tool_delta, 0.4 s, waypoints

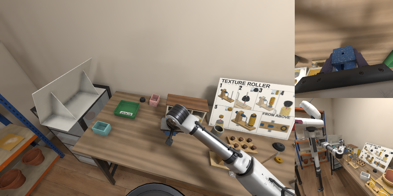R 125 543 360, 5 95 32, -99 1 13, 56. Base. Camera 614, 0 65 76, 100 0 0

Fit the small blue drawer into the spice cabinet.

R484499504503497513490 B500500500
